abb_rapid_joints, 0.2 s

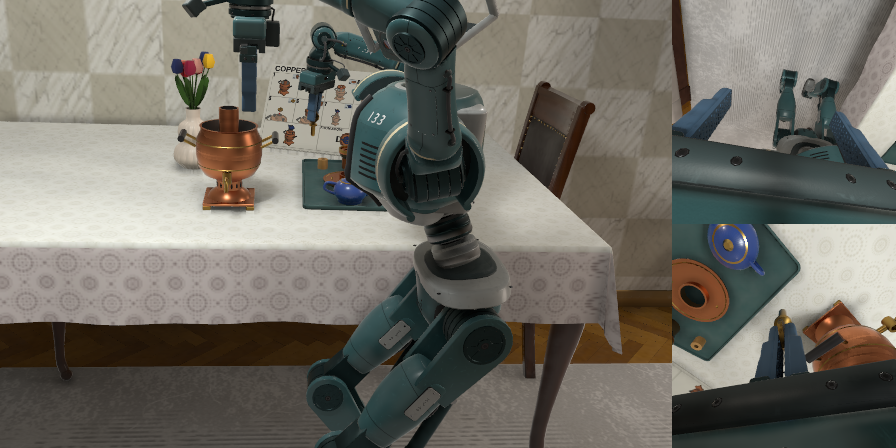R joints 80 125 -60 123 -77 100 -145, 197 -518 1027, 9 -7 -99, 56 83 -1, 4. L joints -13 144 46 94 145 -102 40, 351 223 1231, 0 0 -100, 0 -100 0, 110. Torso joints 338. Base. Camera 334 1353 1466, -11 -92 -37, -99 9 5
T_ROB_R: MoveAbsJ [79.6,125.2,-59.7,122.9,-76.7,99.9,-145.3], vmax, fine, tool0;
T_ROB_R: g_MoveTo 4.4;
T_ROB_L: MoveAbsJ [-12.7,143.9,46.2,94.2,145.3,-101.6,39.8], vmax, fine, tool0;
T_ROB_L: g_MoveTo 110.0;
Set_torso [337.5];
Set_base [0.0,0.0,0.0];

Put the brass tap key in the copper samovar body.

T_ROB_R: MoveAbsJ [77.8,119.6,-55.0,126.5,-74.3,100.7,-144.0], vmax, fine, tool0;
T_ROB_R: g_MoveTo 4.1;
T_ROB_L: MoveAbsJ [-12.8,143.9,46.2,94.3,145.3,-101.7,39.7], vmax, fine, tool0;
Set_base [0.1,0.1,0.0];
